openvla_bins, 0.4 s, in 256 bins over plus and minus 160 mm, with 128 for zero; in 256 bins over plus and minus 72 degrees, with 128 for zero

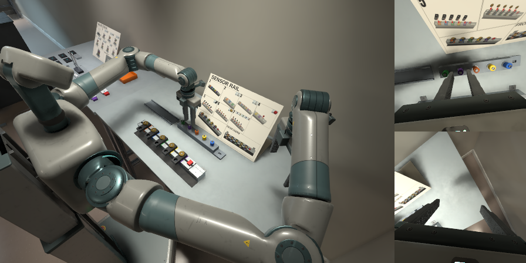R 283 115 680, 1 70 71, 7 71 -70, 128. L -40 -58 1071, 2 70 71, 70 50 -50, 40. Base. Camera 814, -1 -70 -71

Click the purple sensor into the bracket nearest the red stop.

128 128 128 128 128 128 255 127 149 145 128 128 128 80 128 128 128
